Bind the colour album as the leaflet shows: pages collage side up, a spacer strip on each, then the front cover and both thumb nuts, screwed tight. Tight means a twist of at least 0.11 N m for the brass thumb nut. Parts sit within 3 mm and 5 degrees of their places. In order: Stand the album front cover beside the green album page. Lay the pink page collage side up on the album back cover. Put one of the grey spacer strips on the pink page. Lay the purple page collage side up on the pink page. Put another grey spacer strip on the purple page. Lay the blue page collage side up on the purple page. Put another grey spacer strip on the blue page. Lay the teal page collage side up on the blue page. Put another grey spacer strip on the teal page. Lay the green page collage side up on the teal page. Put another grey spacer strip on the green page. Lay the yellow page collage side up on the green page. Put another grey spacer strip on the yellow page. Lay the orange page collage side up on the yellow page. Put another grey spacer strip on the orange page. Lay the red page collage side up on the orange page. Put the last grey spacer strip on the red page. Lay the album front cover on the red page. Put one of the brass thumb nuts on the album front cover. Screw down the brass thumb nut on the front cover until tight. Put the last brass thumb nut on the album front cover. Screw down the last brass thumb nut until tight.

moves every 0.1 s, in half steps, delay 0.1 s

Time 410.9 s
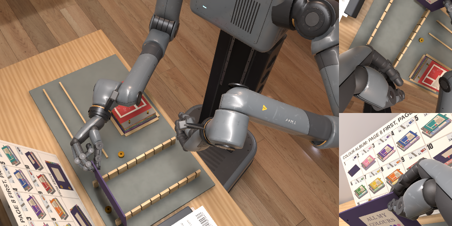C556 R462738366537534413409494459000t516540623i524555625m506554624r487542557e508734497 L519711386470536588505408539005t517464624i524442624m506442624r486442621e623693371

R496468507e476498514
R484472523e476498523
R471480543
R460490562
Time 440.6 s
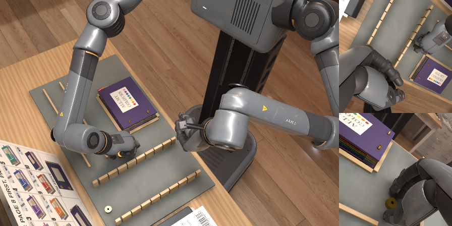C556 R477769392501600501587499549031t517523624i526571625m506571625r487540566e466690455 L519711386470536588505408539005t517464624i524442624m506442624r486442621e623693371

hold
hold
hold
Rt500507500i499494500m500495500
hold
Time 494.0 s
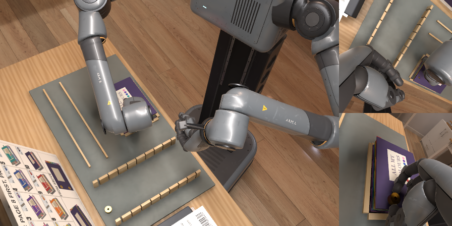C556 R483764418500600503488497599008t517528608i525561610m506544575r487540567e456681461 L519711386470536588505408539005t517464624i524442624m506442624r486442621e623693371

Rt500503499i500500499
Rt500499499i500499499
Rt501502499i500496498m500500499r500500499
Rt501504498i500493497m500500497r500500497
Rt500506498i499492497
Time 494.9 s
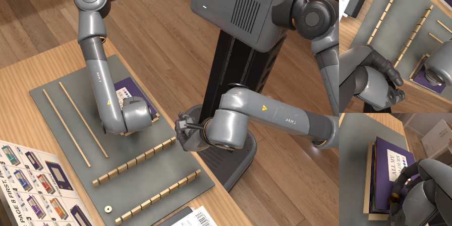C556 R483764418500600503488497599005t517530607i525559609m506544570r487540562e456681461 L519711386470536588505408539005t517464624i524442624m506442624r486442621e623693371

R500500500500506500500m500500497r500500497
R501498498500516500500
R499500497500524500500t501505498i500493497m500500497r500501498
R499500497500530500500t501503499i500495498
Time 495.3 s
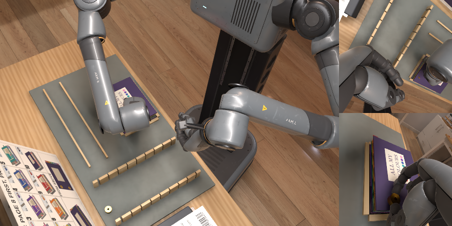C556 R483764418500600503498497600005t517530607i525559609m506544566r487540558e456682462 L519711386470536588505408539005t517464624i524442624m506442624r486442621e623693371

R501500498500534500500m500501498r500501499
R501500498500536500500t502504499i500494497r500501499
R498500499500536500500m500501499r500501499
R498500499500536500500t501502499i500496498r500501500
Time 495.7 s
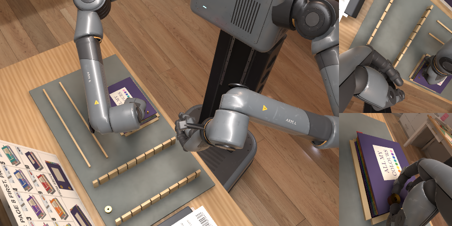C556 R483764418501600503521497598006t517530607i525559610m506545564r487542557e455684464 L519711386470536588505408539005t517464624i524442624m506442624r486442621e623693371

R498500499500534500500t501503499m500500501
R498500499500534500500t501504498i499495497
R498500499500534500500t501505498i499494497m500500501
R498500499500536500500t502505498m500500499
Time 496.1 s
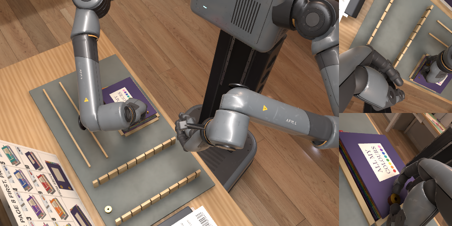C556 R483764417501600503548497587006t516530607i525559609m506545565r486542557e454686469 L519711386470536588505408539005t517464624i524442624m506442624r486442621e623693371

R498500499500536500500t502506498i499493496
R498500499500534500500r500500499
R497500501500534500500
R497500501500536500500
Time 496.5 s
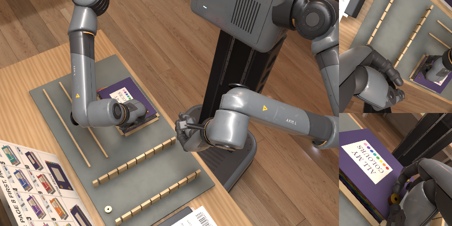C556 R483764417502600503570497572006t516530607i525559609m506545564r486542556e452688474 L519711386470536588505408539005t517464624i524442624m506442624r486442621e623693371

R497500501500534500500
R497500501498534499500
R498500499498534499500
R498502499500534500500
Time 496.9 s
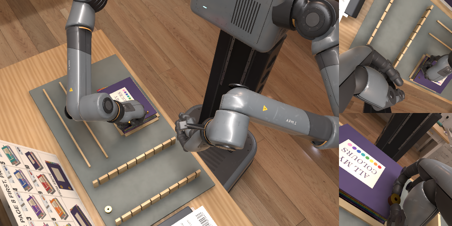C556 R483764417503600502584497554006t516530607i525559609m506545564r486542556e451688478 L519711386470536588505408539005t517464624i524442624m506442624r486442621e623693371

R497502501500536500500
R497502501500536500500
R497500501500534500500
R497500501500534500500
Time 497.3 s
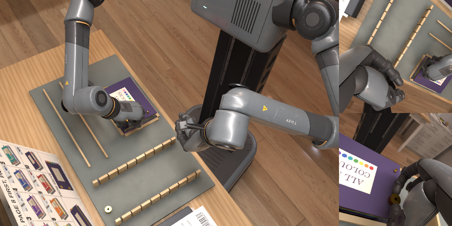C556 R483764417503600501596497527006t516530607i525559609m506545564r486542556e449689486 L519711386470536588505408539005t517464624i524442624m506442624r486442621e623693371

R497500501498534499500
R497500501498534499500
R497500501500536500500
R497500501500536500500
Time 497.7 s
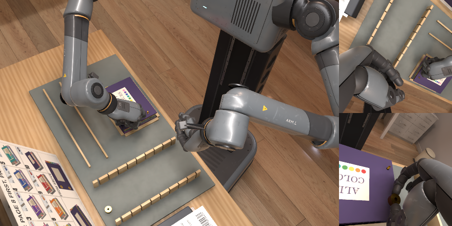C556 R482764416503600500600497501006t516530607i525559609m506545564r486542556e448690493 L519711386470536588505408539005t517464624i524442624m506442624r486442621e623693371

R497500501500534500500
R499500502500534500500
R499500502499534502500
R497500501500534500500
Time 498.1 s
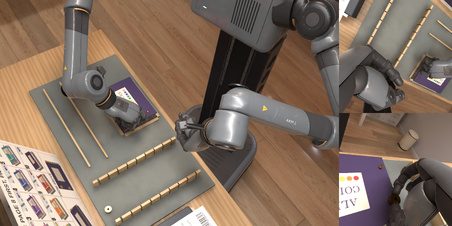C556 R482764416503600500597497478006t516530607i525559609m506545564r486542556e447689498 L519711386470536588505408539005t517464624i524442624m506442624r486442621e623693371

R497500501498534499500
R499498502498536499500
R499500502500536500500
R499500502500534500500
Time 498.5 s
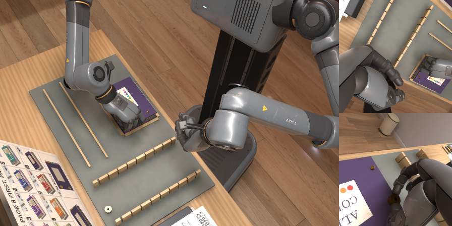C556 R482764416503600499587497450006t517530607i525559609m506545564r486542556e446688506 L519711386470536588505408539005t517464624i524442624m506442624r486442621e623693371

R499500502499534502500
R501500503500534500500t503506498
R501500503500534500500i499492496
R502500501500534500500
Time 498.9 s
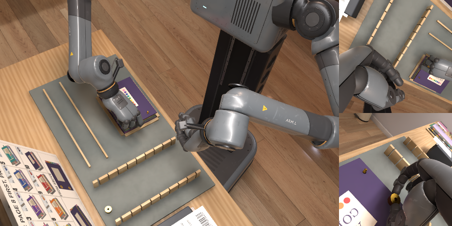C556 R482764416502600498571497429006t517529608i525559609m506545564r486542556e446685511 L519711386470536588505408539005t517464624i524442624m506442624r486442621e623693371

R500500500500534500500
R499500502500534500500
R501502503500536500500t502506498i500494497
R501502503500536500500t502505498
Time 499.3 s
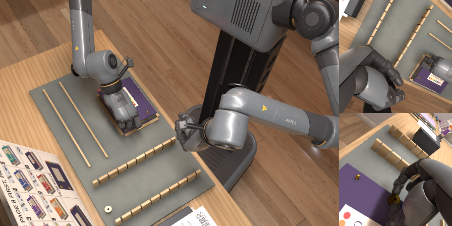C556 R481764416502600498550497413006t517529608i525559609m506545564r486542556e445681513 L519711386470536588505408539005t517464624i524442624m506442624r486442621e623693371

R501500503500534500500
R503500502500532500500t502506497i499493496e499496506
R513500498500524500500t502507497e521548528
R507500499500520500500e547596554
